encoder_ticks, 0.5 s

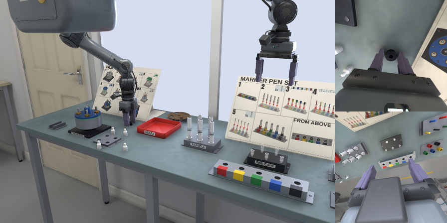R joints -44 121 17 102 -56 15 123, 434 -483 316, 0 0 -100, 0 -100 0, 94. L joints 53 34 -97 77 -55 -23 45, 421 215 14, 0 0 -100, 99 12 0, 40. Torso joints 655. Base. Camera -445 -729 496, 74 59 -32, 62 -79 -2
1543,3422,2247,3204,1416,2220,3446,94,2653,2433,948,2926,1421,1786,2555,40,655,0,0,2048

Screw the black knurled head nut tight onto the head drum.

1543,3422,2247,3204,1416,2220,3446,94,2653,2433,948,2926,1421,1786,2555,0,655,0,0,2048
